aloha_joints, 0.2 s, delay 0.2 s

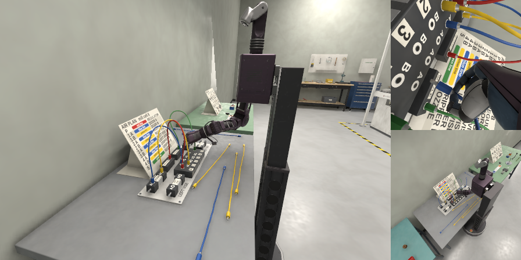R joints 4 14 -63 106 -44 -58 -3, 388 41 104, 73 -39 -56, 47 88 0, 0, tips 14 30 91, 16 45 92, 6 38 52, -9 37 47, -18 35 42. Torso joints 862. Base. Camera 27 1043 541, 27 -91 -31, -96 -30 2
[0.070, 0.252, -1.105, 1.857, -0.771, -1.015, -0.057, 0.00, 0.014, 0.030, 0.091, 0.016, 0.045, 0.092, 0.006, 0.038, 0.052, -0.009, 0.037, 0.047, -0.018, 0.035, 0.042, 0.862, 0.000, 0.000, 0.000]

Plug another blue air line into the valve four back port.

[0.072, 0.249, -1.102, 1.826, -0.779, -0.994, -0.039, 0.00, 0.016, 0.043, 0.084, 0.019, 0.033, 0.085, 0.006, 0.038, 0.053, -0.009, 0.037, 0.047, -0.018, 0.035, 0.042, 0.862, 0.000, 0.000, 0.000]
